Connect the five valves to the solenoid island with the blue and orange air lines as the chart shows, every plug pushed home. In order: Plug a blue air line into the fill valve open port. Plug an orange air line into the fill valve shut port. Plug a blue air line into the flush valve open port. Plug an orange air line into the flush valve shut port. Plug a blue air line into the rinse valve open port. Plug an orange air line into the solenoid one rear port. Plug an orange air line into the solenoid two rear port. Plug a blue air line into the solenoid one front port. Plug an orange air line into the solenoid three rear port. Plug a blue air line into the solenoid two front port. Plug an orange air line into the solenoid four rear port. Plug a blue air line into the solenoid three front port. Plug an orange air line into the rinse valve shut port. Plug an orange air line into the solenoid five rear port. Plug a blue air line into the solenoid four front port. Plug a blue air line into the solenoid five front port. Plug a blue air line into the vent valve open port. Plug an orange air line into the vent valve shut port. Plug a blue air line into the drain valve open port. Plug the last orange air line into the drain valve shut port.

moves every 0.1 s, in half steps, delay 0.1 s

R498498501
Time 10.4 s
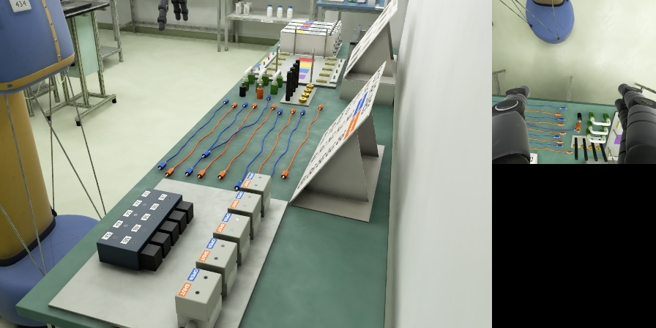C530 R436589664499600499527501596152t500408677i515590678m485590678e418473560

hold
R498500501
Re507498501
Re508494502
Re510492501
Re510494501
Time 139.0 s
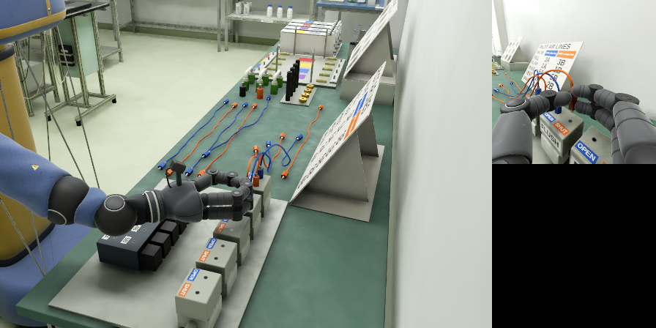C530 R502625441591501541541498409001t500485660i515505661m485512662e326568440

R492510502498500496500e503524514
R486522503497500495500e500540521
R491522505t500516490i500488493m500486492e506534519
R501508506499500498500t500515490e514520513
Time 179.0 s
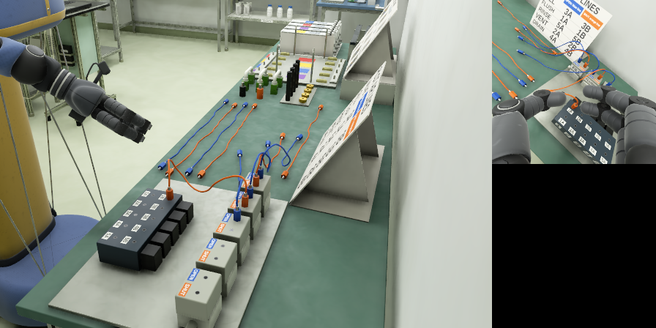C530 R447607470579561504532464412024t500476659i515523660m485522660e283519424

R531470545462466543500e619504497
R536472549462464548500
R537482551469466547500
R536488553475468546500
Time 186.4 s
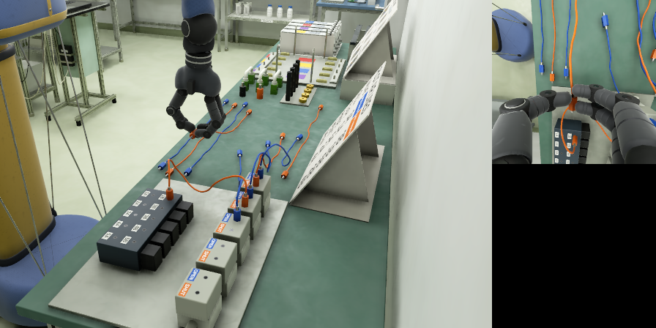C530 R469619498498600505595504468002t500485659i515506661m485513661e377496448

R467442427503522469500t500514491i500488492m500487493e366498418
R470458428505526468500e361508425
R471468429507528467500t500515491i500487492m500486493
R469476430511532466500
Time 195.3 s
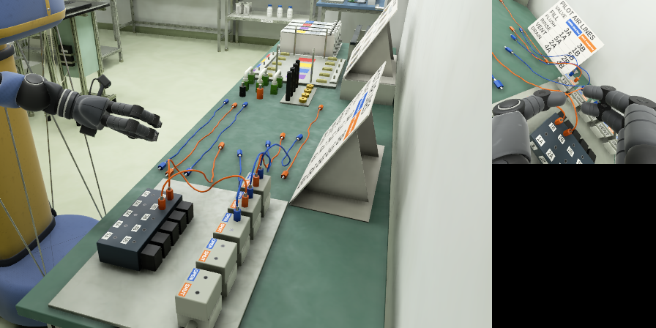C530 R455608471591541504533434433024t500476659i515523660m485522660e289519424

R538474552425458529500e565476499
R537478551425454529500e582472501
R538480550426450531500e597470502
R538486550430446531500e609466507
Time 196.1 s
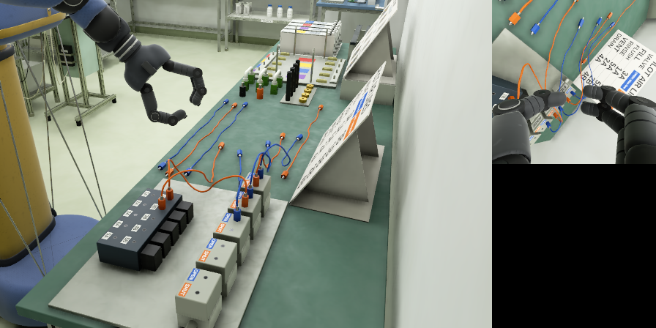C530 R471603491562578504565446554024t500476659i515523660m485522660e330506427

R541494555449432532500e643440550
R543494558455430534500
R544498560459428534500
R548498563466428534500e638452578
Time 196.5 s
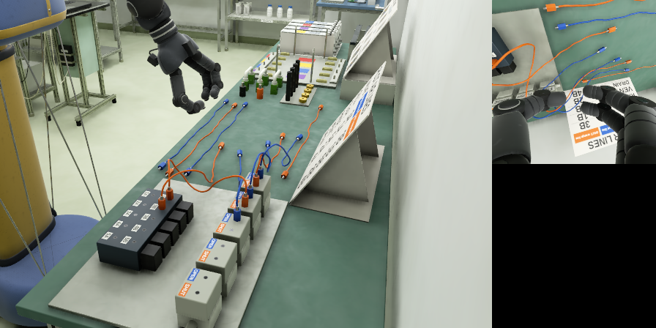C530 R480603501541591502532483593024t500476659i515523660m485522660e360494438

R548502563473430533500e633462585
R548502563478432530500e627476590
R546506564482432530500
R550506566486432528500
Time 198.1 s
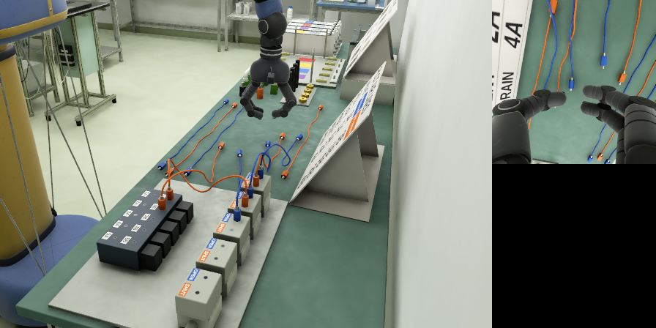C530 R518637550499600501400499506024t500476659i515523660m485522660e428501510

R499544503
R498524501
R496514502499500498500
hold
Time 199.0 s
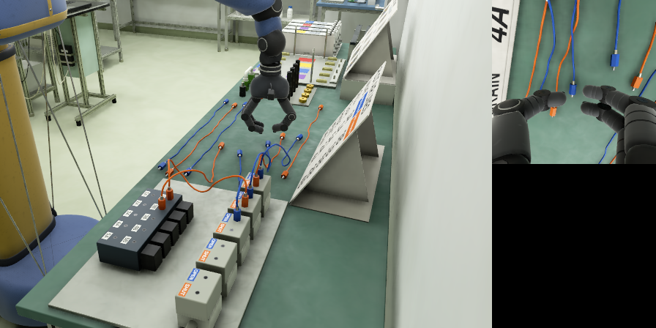C530 R519644550500600500400500506024t500476659i515523660m485522660e428506512

R503538496t500503498i500498499m500498499
R501548497t500501500i500499500m500499500
R501542497t500503499i500498499m500498499
R498530501t500499501i500500501m500500501
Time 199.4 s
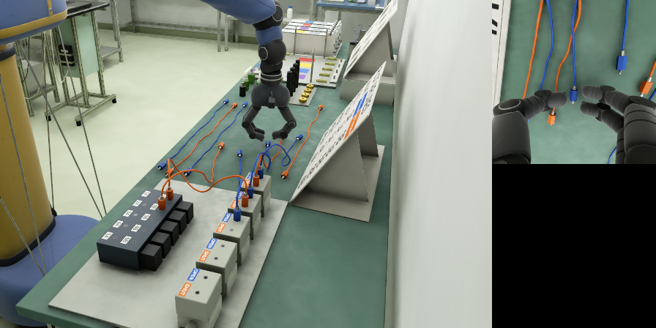C530 R519653549500600500400500506021t500478658i515522659m485521659e429513514

R498520501
R499510503
R496504502
hold
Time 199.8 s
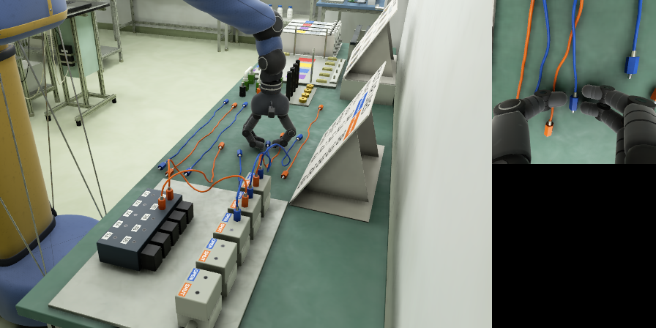C530 R520657549500600500400500506022t500477658i515522660m485521660e429515515

R498498501
hold
Rt500505500i500495500m500495500
hold
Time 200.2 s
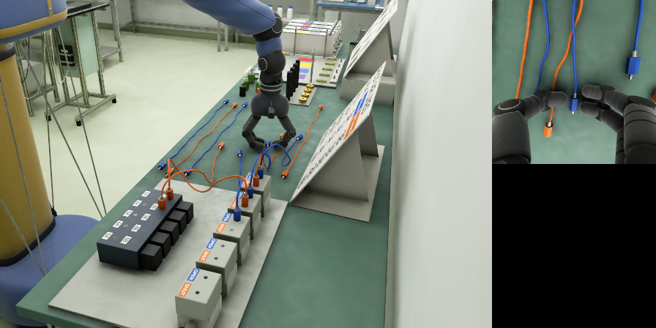C530 R519657549500600500400500506020t500478659i515521660m485520660e429516515

Ri500495500m500495500
Rt500503500i500495500m500495500
Rt500503500i500495500m500495500
Rt500498500i500495500m500499500
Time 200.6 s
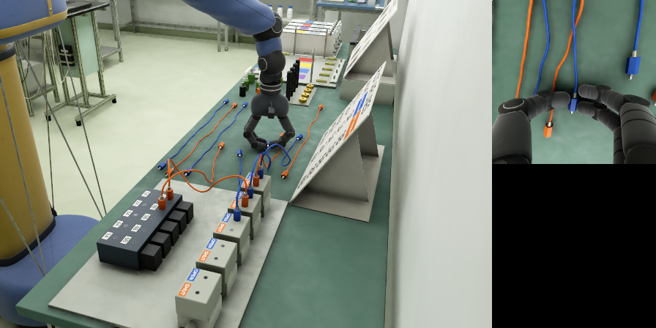C530 R519657549500600500400500506009t500483659i515514660m485515661e429516515

Rt500498500i500495500
Ri500494500
Ri500494500
Ri500494499
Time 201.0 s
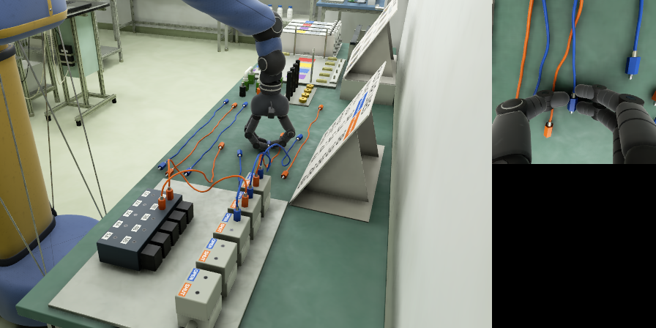C530 R519657549500600500400500506009t500481659i515509661m485515661e429516515

Ri500494499
Rt500508496i500495496m500494497
Rt500515492i500490493m500489494
Rt500520489i500486490m500484491
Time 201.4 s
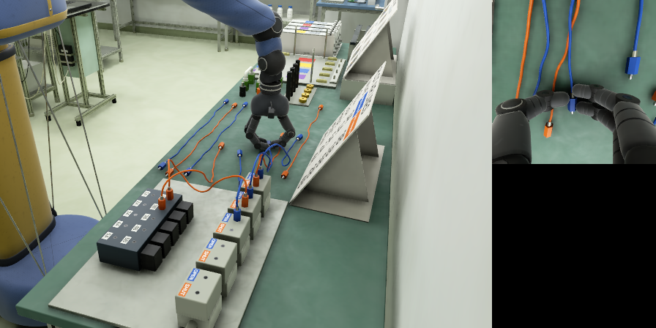C530 R519657549500600500400500506004t500483657i515506660m485514660e429516515

R497494504t500517491
R497488504m500485492
R499480503t500516490i500486491
R498472501
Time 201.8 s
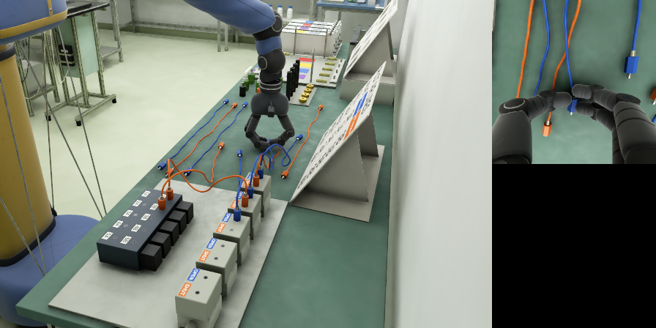C530 R519655549500600500400500506002t500485658i515506660m485513660e429514514

R498472501e504484507
R499476503e503488510
R497484504
R498492501
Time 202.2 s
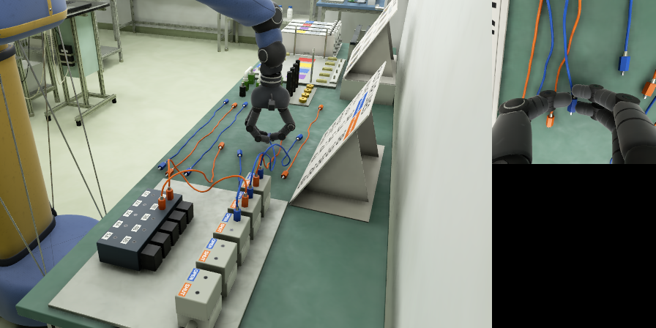C530 R519651549500600500400500506002t500485658i515506660m485513660e429510513

hold
R499496503
hold
hold
hold
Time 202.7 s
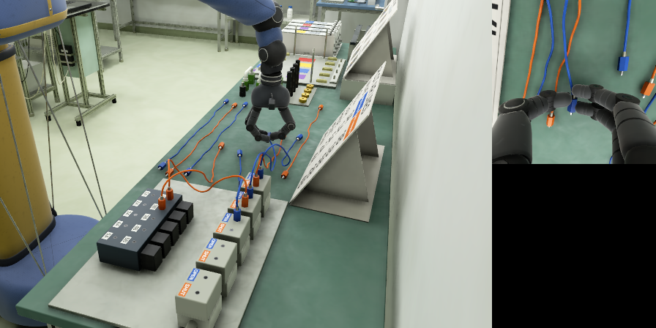C530 R520651549500600500400500506002t500485658i515506660m485513660e429510513

hold
hold
hold
hold
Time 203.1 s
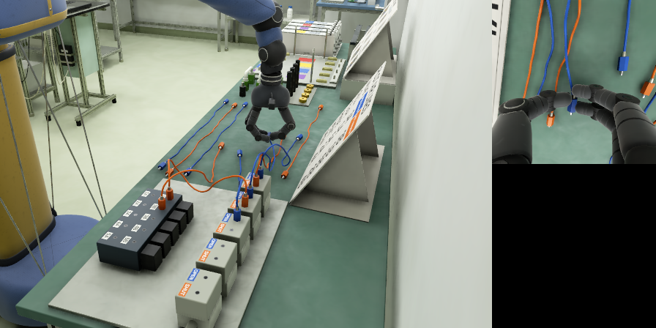C530 R520651549500600500400500506002t500485658i515506660m485513660e429510513

hold
R496510502
R496522502498502501500
R497526504
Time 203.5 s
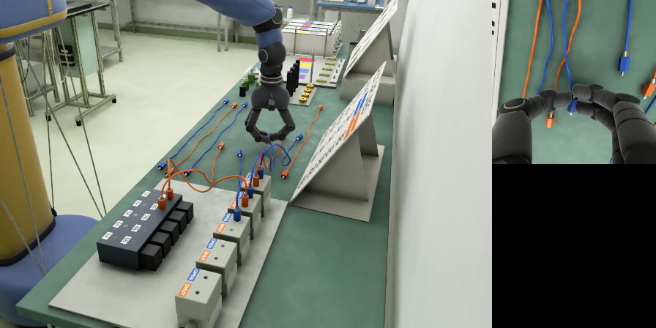C530 R519653549500600500400500507002t500485658i515506660m485513660e429512514

R499522503
R496514502
R498504501
Rt500511493i500493494m500490494
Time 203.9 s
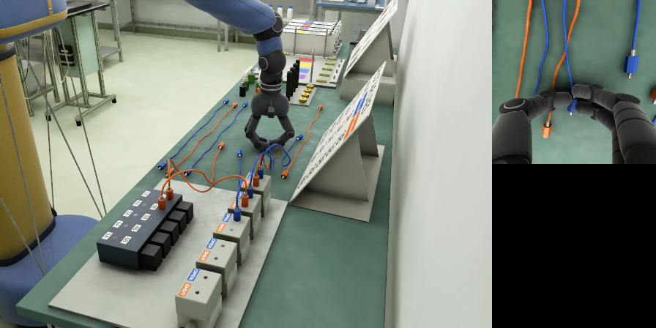C530 R519657549500600500400500507002t500485658i515506660m485513660e429515516

Rt500501498i500505498m500500498
Rt500494501i500513500m500507500
Rt500493502i500514501m500508501
Rt500493501i500511501
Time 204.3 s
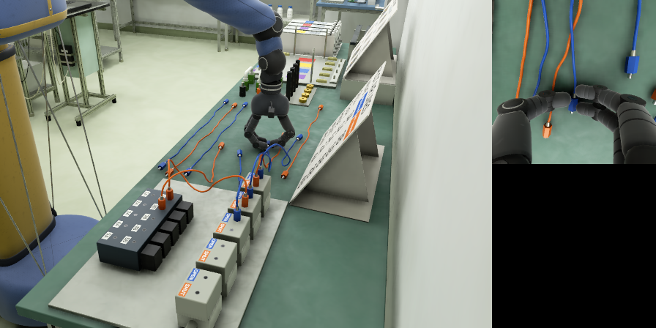C530 R519657549500600500400500507014t500481658i515516660m485518659e429515516

Rt500497500i500505500
Ri500501500m500501500
R497498504
R498498505
R498496508t500505500i500496500m500496500
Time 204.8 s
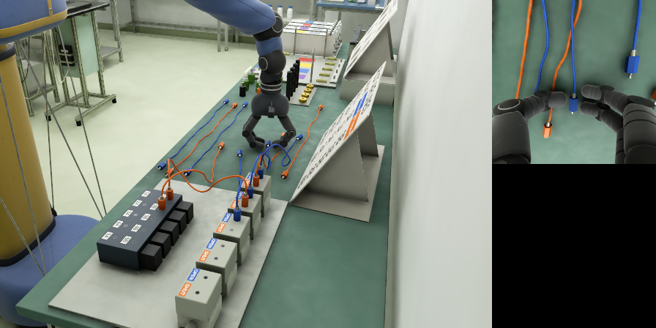C530 R519657549500600500400500507021t500477658i515521660m485521660e430515516

Ri500495500m500495500
Rt500505500i500495500m500495500
Rt500503500i500495500m500495500
R499498503t500503500i500495500m500495500
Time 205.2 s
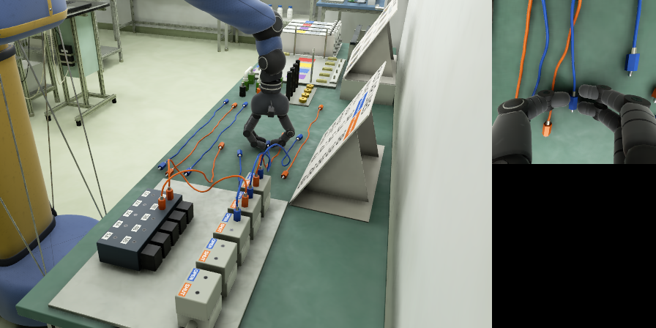C530 R519657550500600500400500507010t500483658i515515660m485515660e430515516

Rt500503500i500495500m500495500
Rt500498500i500495500m500500499
Ri500495500m500501500
Rt500503498i500498498m500496498
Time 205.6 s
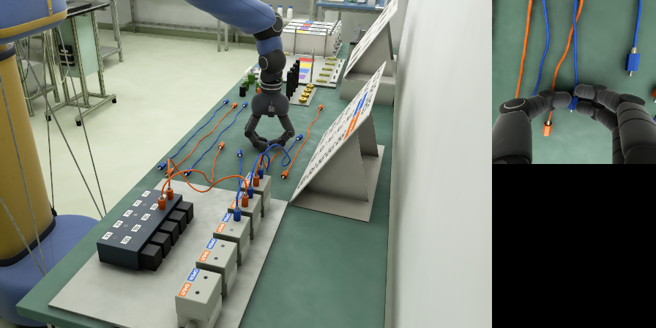C530 R519657550500600500400500507007t500483658i515510660m485514660e430515516

Rm500496499
Rt500504499i500500499
R496492502
R496484502t500504498i500498499m500496498
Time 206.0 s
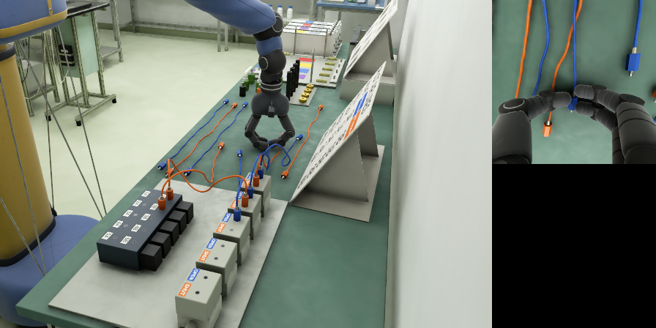C530 R519657550500600500400500507005t500484658i515510660m485513660e430515516

R499474503
R499470503t500505498i500497499m500495498
R497474504
R496482502t500506497i500496498m500494498
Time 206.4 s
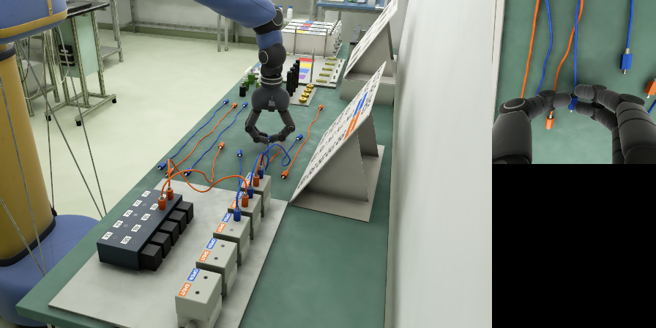C530 R519652550500600500400500507004t500484659i515510660m485513660e429511515

R498488501t500507497
Rt500507496i500495497m500493497
Rt500508496
Ri500494497m500492496
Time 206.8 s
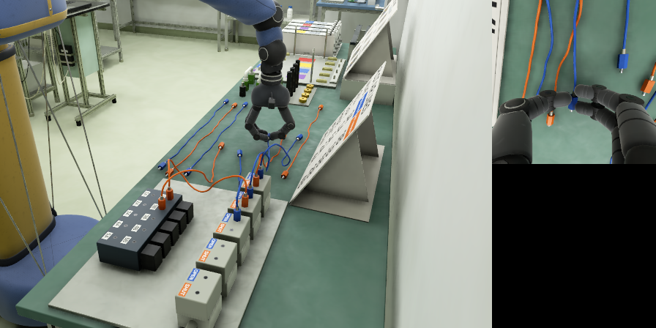C530 R519651550500600500400500507004t500485659i515510660m485513660e429511514

Rt500509495
Ri500493497m500491496
R498492501t500510494i500493496
R494476497502500495500i500492496m500490495
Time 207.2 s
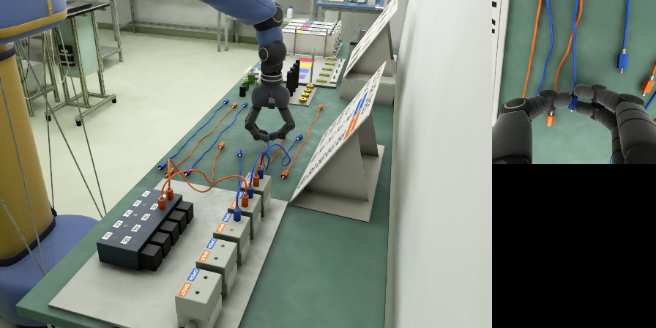C530 R519651550500600500400500507004t500485659i515509660m485512661e429510514

R488454491502504487500t500511494
R479432482504514482500i500492495
R472418479505524477500t500512493i500491495m500489495e449448398
R470412473511536474500e438446390
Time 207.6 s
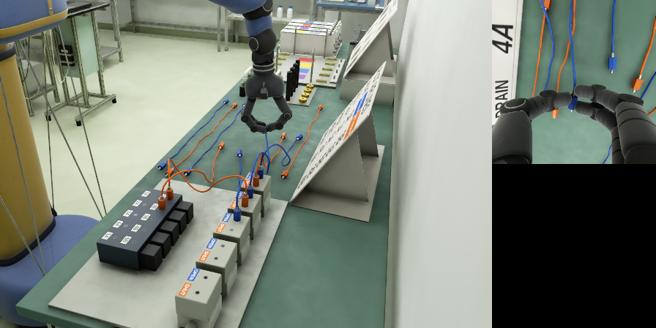C530 R516638546513599501402513517004t500485659i515509660m485512661e421500496

R465414469516546471500t500513492m500488494e424458382
R464424463520552471500t500514492i500490494
R457440459524556473500
R457450455529562473500t500515491i500489494m500487493
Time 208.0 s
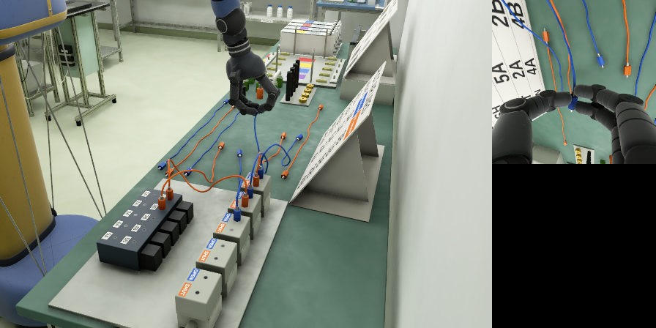C530 R509622538535594504420528554003t500485659i515509660m485512661e403494471

R454460452536564474500
R454470452541566475500e392546397
R453474451547570477500t500516490i500488493m500485493e388554406
R455480454552570478500e388558415
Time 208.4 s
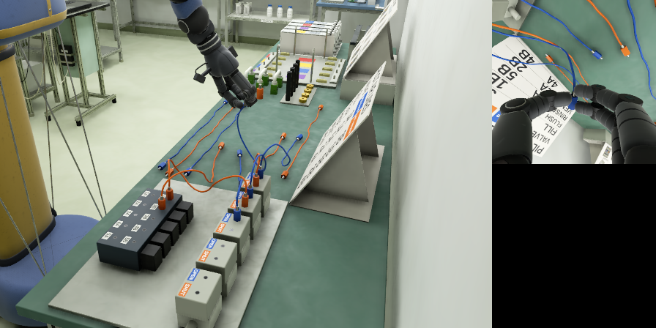C530 R500614528555583507462518591003t500485660i515509661m485512661e380502450

R455484454557568480500t500517489i500487492m500484492e383562423
R457488455562566480500e381564433
R458492457566564482500t500518488i500486492m500484491e383564441
R460490456568562483500e383560448
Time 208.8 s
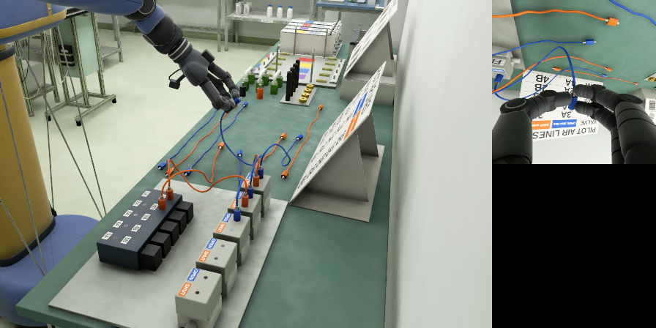C530 R491611518570571509512476596003t500485660i515509661m485512661e356514436

R459492458571560484500t500519487i500485491m500483490e389556460
R459492458574556485500e390548464
R459494458576552486500e394548473
R460496456579550487500e395540475
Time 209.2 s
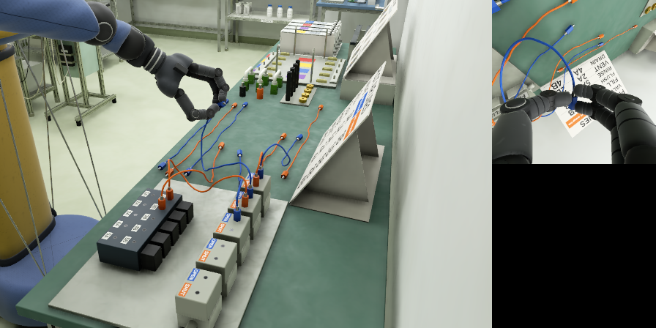C530 R483609509581558510542430558003t500485660i515509661m485512661e333523429

R459496454581548486500e404534482
R457496455581544486500e408530486
R456498453581538486500e413528491
R454498450583534485500e417522493
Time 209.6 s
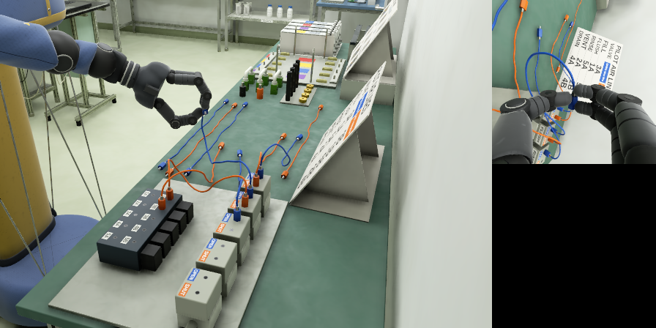C530 R474607499590543511544410493003t500485660i515508661m485512661e314529426

R451500447585532485500e422516495
R446502443584528486500e426514497
R444504439581524486500e433508498
R440508432578520485500e440500499
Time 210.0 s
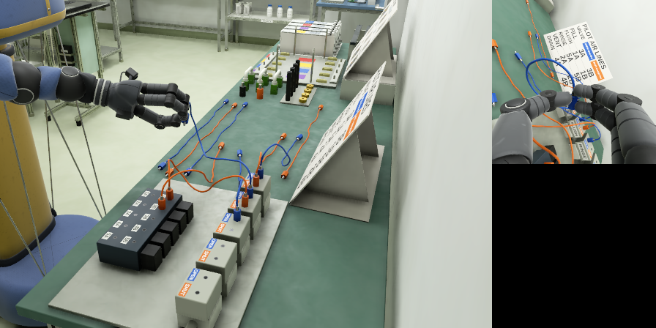C530 R463607486596527512528431434003t500485660i515508661m485512661e298531425

R436512428576516486500
R432518425570510487500
R428526423562508489500
R427542424556506490500
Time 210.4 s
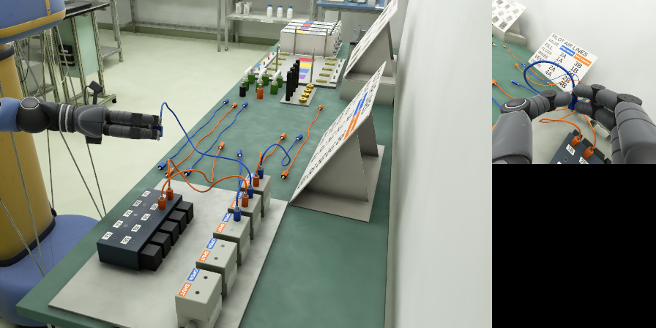C530 R449609470598512513516472405003t500485660i515508661m485512661e286529425

R430562431550504491500
R448584451534502491500
R474600478516500491500e544566510
R512586500
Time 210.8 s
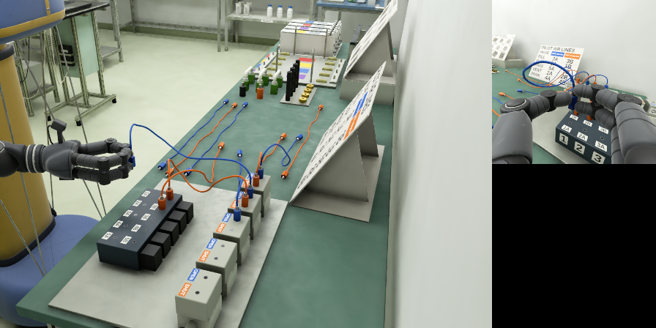C530 R438625459599503513514497401003t500485660i515508661m485512661e288537426

R547552511
R553524514499502498500
R538506511
R522498506
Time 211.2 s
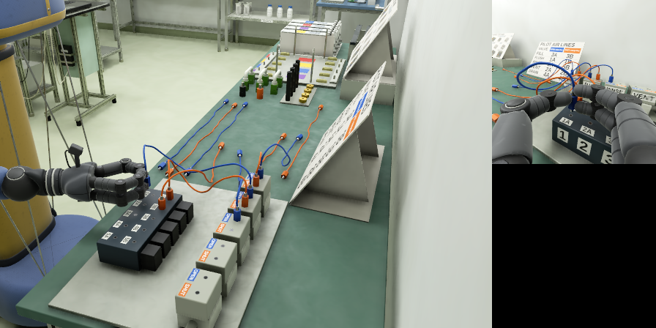C530 R448633460599501513513497401003t500485660i515508661m485512661e297546428

R512498505
hold
R501498502
hold
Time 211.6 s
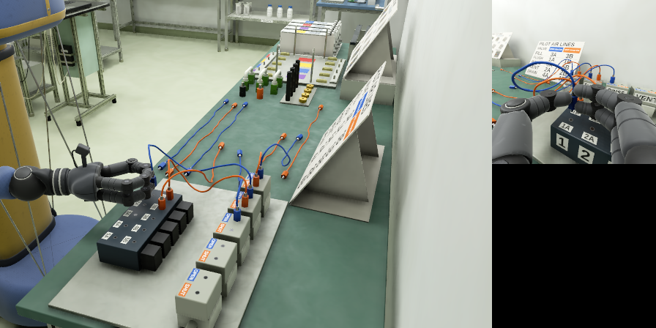C530 R450633461599501513513497401003t500485660i515508661m485512661e298547429

hold
hold
R493510504497500499500
R489520504495500498500
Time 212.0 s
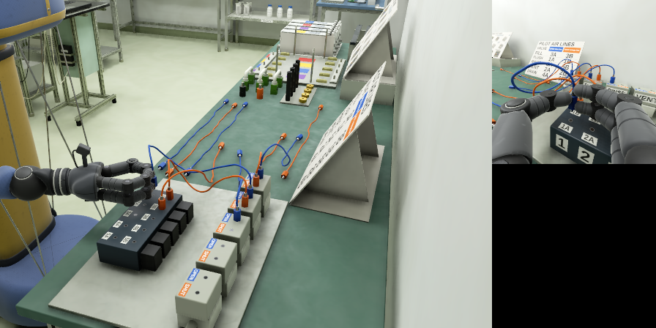C530 R449634461599501513513496401003t500485660i515508661m485512661e298547429

R493518504495500498500
R502506504
R506502503
R506502503
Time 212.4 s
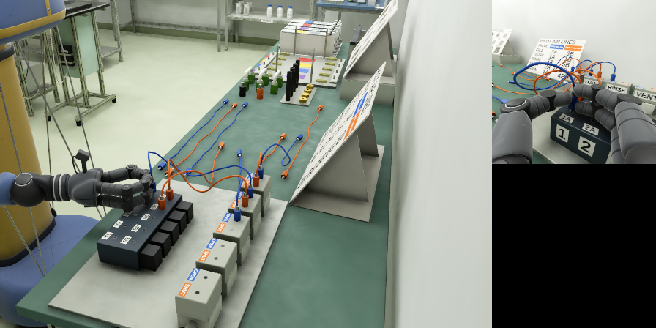C530 R449637461599501513513494401003t500485660i515508661m485512661e299549429

R502502504
R499506503
R496508502
R496508502
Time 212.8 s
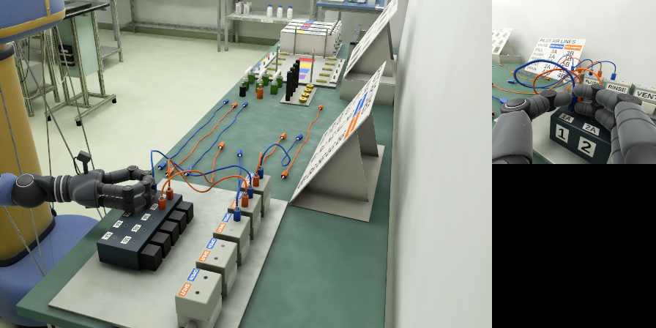C530 R449638461599501513513494401003t500485660i515508661m485512661e300550430

hold
hold
hold
R495510503
R494516501
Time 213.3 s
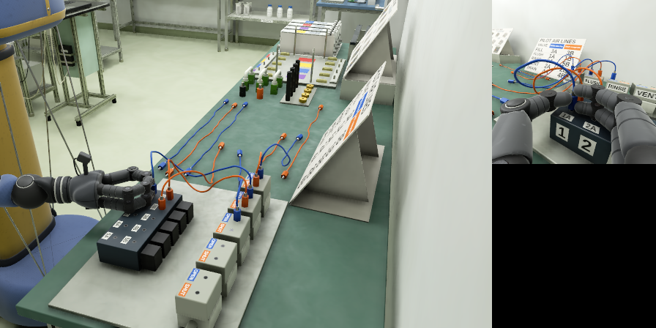C530 R449638461599501513513494401003t500485660i515508661m485512661e300551430

R493520499
R491524500
R490520499e508508502
R490518499
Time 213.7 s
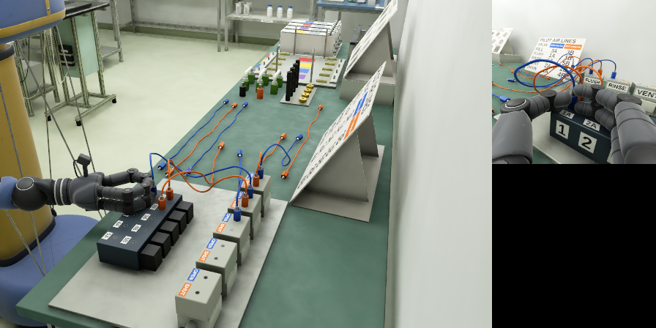C530 R449639461599500513513493401003t500485660i515508661m485512661e301551430

R491512500
R493506499
R494502501
R496500502
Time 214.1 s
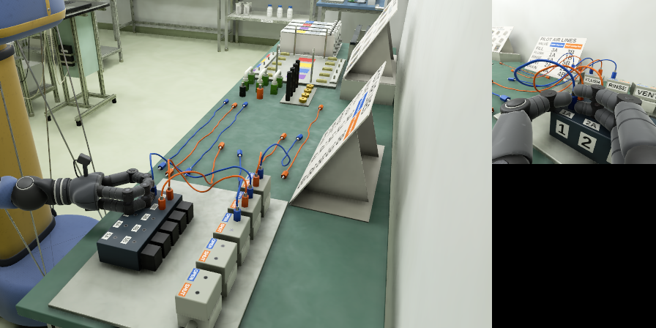C530 R449639461599501513513493401003t500485660i515508661m485512661e300550430

hold
hold
Rt500518488i500488491m500485491
R496498502t500507494i500498495m500495495
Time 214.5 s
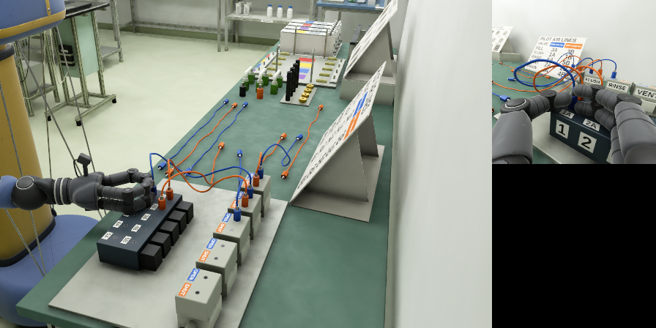C530 R449639461599501513513493401003t500485660i515508661m485512661e300550430

Rt500495499i500510498m500506498
R495496503t500491499i500513499m500510499
Rt500490501i500514501m500511500
Rt500494500i500507501m500510500
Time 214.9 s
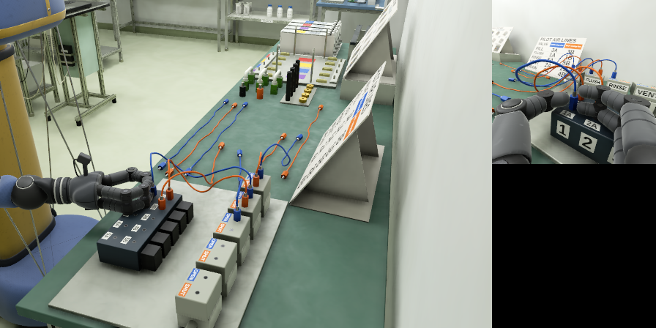C530 R449639461599501513513494401020t500478659i515520660m485519660e300550430

R496496502t500498500m500507500
R495496503
R495496503m500503501
R496496502
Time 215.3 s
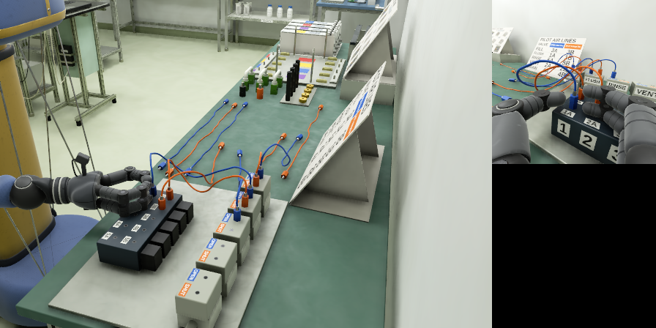C530 R448639461599501513513494401026t500475659i515523660m485526660e299550430

Rm500500501
Rm500499500
R496496502m500498500
R482492501m500497500
R462486498m500497500
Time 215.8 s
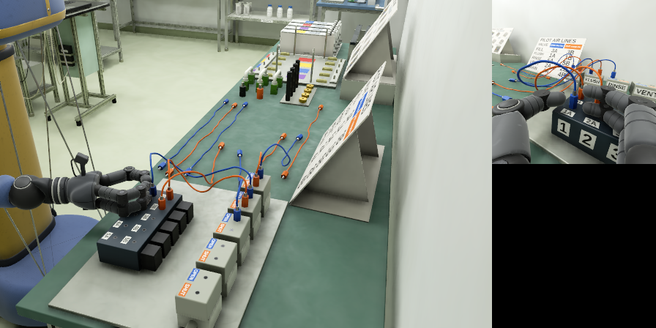C530 R446638461599501513513494401026t500475659i515523660m485525660e298549429

R442474498
R434460504
R461432524494498506500
R497408545484498513500e457422484
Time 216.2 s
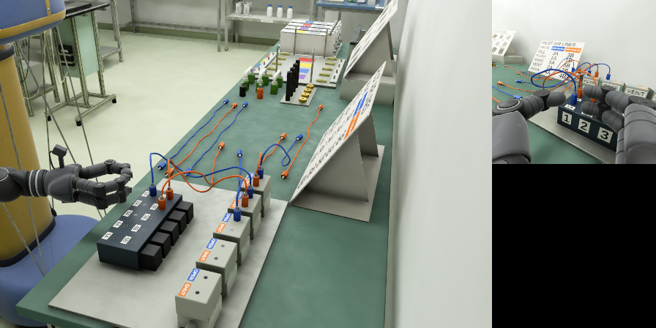C530 R435630462599503512513493401025t500475659i515523660m485523660e288540427

R531404556470496521500
R546414559454492525500
R549430560440488528500
R551442561431482528500
